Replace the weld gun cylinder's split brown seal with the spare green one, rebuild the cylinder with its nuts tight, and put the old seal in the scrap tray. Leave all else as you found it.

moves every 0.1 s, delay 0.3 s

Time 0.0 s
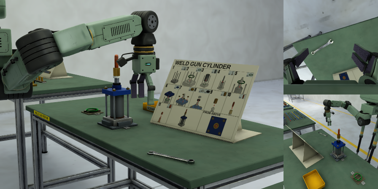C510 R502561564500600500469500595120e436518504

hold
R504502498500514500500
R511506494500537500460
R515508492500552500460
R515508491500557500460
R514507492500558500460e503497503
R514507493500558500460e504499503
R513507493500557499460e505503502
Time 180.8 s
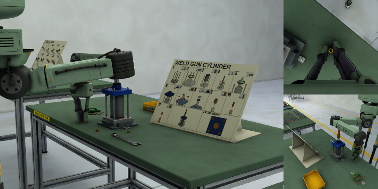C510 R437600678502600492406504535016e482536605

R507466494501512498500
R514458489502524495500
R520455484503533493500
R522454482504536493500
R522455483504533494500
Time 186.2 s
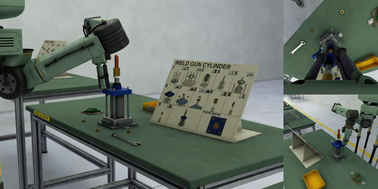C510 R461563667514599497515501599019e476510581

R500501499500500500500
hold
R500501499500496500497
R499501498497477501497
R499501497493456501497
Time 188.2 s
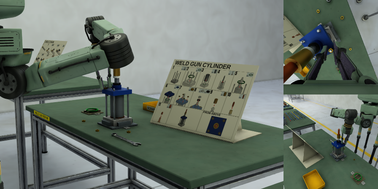C510 R463562665514599498401514494019e480523582

R497502502508558499500e492479496
R498502503508558498500
R499501503509558498500
R500501503509557498500e496490499
R501501504509556498500e499497502
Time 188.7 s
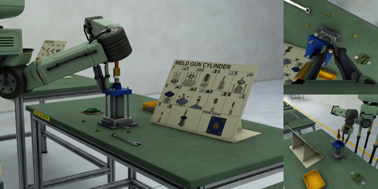C510 R462562665514599497422513562019e478516581

R504500505509557498500e501502503
R502500503508554498500e501502503
R500500502505533499500
R499500501502513500500
R500500500501502500500
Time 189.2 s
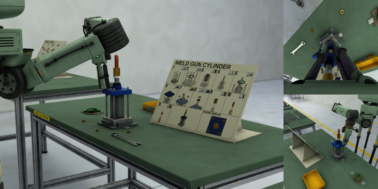C510 R461562667515599497516501599019e476511581

hold
R500500500500500500491
hold
hold
hold
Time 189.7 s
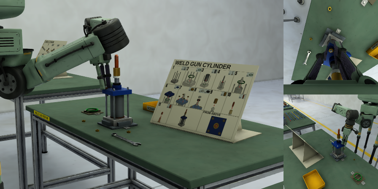C510 R462562667515599497544496590019e476511582

R499500499499496500500
R499500498497477500497
R499500497494456501497
R500500496491445502497
R500500496490443502506
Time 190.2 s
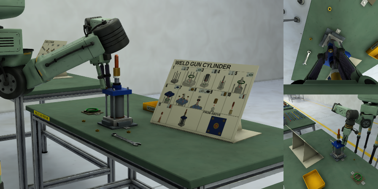C510 R462562667515599497543496590013e476511582

R501500496491443501500e502506499
R501501497491442501500e501503498
R502501497491443501500e501503499
R502500497490443502500e500500498
R503500498491443501500e500501499
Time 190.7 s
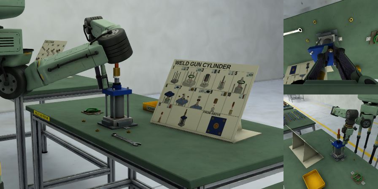C510 R462562666514599498454509588013e479518582

R503500499491446501510
R502501499494465500506
hold
hold
R500501500500504500500
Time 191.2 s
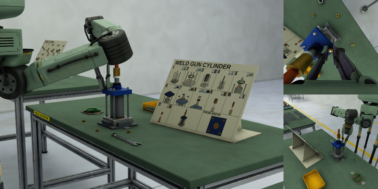C510 R463562665515599498401515505014e479520582

R499501500503523500500
R498501500507545499500
R497502501508556498500
R498502502508557498500
R498501502509557499500
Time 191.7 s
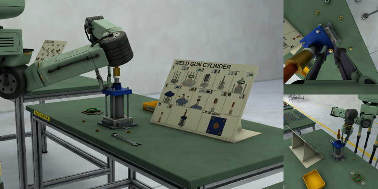C510 R463562665515599497401515505019e480520582

R499501502509557499500
R499501503509558499500e497494501
R501500505509558498500
R503501505509557498500e501502503
R501500502508553498491e501501502
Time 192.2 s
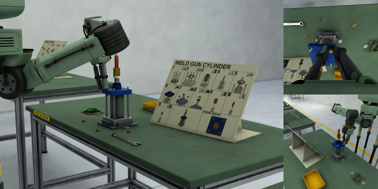C510 R461562665514599497454509588019e476511580

R500500501505534499500
R500500501502514499500
hold
hold
hold
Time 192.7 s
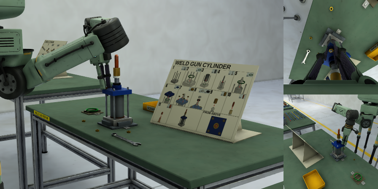C510 R462562667515599497543496590016e475510582

R499500499500496501496
R499500498497477501500
R499500497493456501500
R499500497491445501500
R500500496491443502500
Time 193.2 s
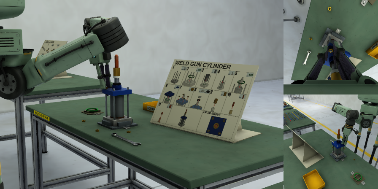C510 R462562667515599498543496590013e475510581

R501500496491443502500e506516501
R501500497490444501500e501502499
R502500497490443501500
R502500498491444501500e498495497
R503500498491444501500
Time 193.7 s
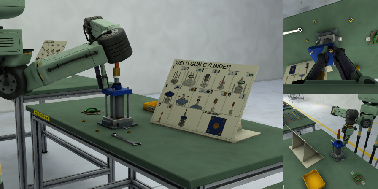C510 R462562666514599499453508588013e479519582

R503500499492448501510e502506501
R502500499494466501506
hold
hold
R500501500500504500500
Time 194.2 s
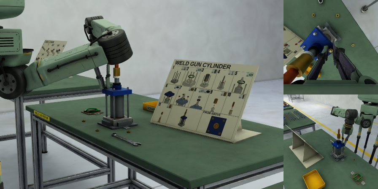C510 R463562665515599498401515506014e479520582

R499501500503523499500
R498501501507544499500
R498501501509555498500
R498501501509557498500
R498501502508558499500
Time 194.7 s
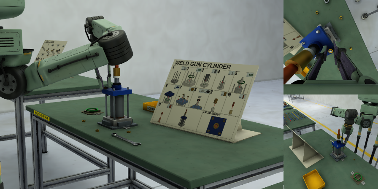C510 R463562665515599497401515506019e479519582

R498500503508557499500e495488500
R499500503509557499500e498495501
R501500505510558498500e501501502
R502500504509557498500e501501503
R500500503508554498500e498495502
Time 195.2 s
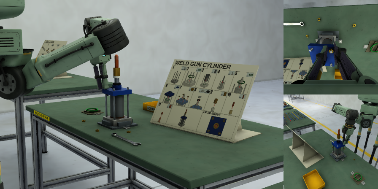C510 R461562665514599496454510588019e476511581

R500500502505534499500
R500500501502513500500
hold
hold
R500500500500500500491
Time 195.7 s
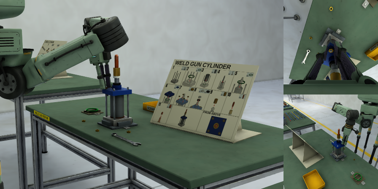C510 R461562667515599497542496590019e475509582

hold
hold
hold
R499500499500496500500
R499500498497477501497
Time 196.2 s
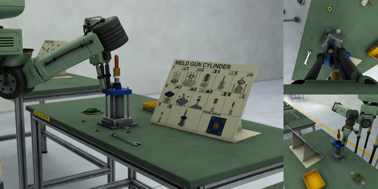C510 R462562667515599497544496589014e475509582

R499500497493456501497
R500500496491446501497
R500500496491443502506
R501500496491442502500
R501500497491443501500e501503499
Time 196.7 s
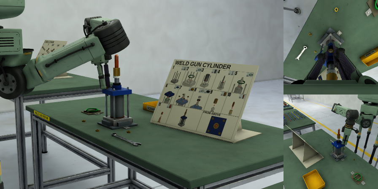C510 R462562667515599498514500599013e477512582

R502500497491444501500e499498498
R502500498491444501500e500501500
R503500498491444501500e499499500
R503500499491447501510
R502500499494466501506
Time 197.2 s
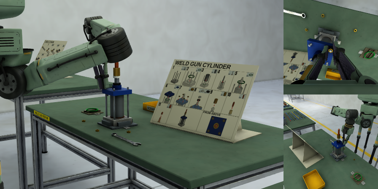C510 R462562665515599498422513561013e479518581

hold
hold
R500501500501504499500
R499501500503523499500
R498501500506544499500e494483496
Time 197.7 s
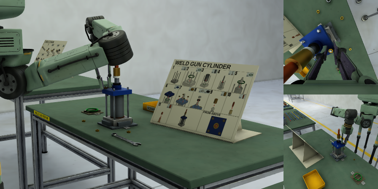C510 R463562665514599497401514494019e479520582

R497501501508555498500
R497501502509557498500
R498501502509557499500
R499500502509557499500e498496501
R499500503509558498500
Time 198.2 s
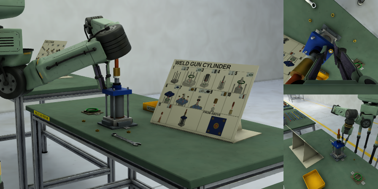C510 R462562665515599497412515544019e477514581

R501500505509556498500e501502504
R503500504509556498500e501502503
R501500503508553499491e504508504
R500499502505534499500e503506504
hold
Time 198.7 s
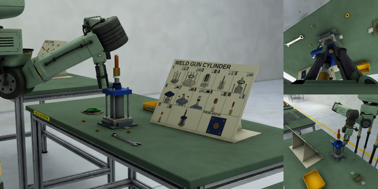C510 R461562666515599497495504600019e475510581

hold
R499500499500496500500
R499500498497477501497
R499500497493456501497
R499500497491445501497
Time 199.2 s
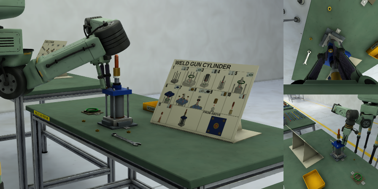C510 R462562667515599497544496590013e476512582

R500500496491443502506e504510500
R501500496491443502500e501503497
R501500496491442502500e500502497
R502500497491443501500e498497499
R502500497490443501500
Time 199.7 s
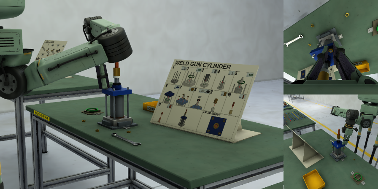C510 R462562666515599498474506596013e479518583

R503500498491442501500
R503500499491446501510e503508502
R502500499494467501506
R501500499497487500500
hold
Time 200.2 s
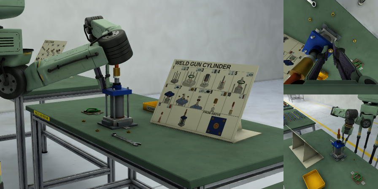C510 R463562665515599498404515523013e480521582

hold
hold
hold
hold
R499500501501504500500
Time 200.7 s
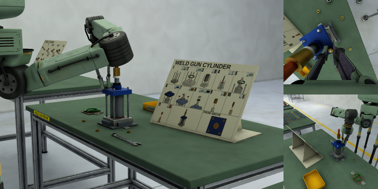C510 R463562665515599497401514493014e480521582

R498500501504523499500e496489498
R498501500507544499500
R498501500508554499500
R498501501508557499500
R498500502508556499500
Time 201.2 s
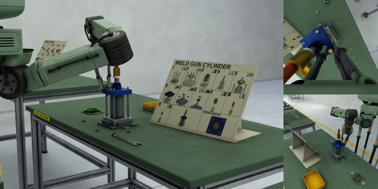C510 R463562665515599497401515507019e479519582

R498500502509557498500e497492500
R499500503509557498500
R501500505509557498500e500500503
R501500504509557499500e501502503
R500500503508552499500e498496501
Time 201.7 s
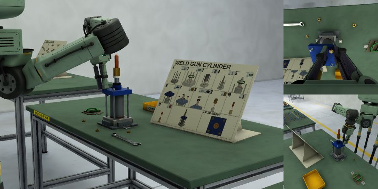C510 R461562665515599497455510589019e476511580

R500500502505534499500
R500500500502513499500
hold
hold
R500500500500499500490
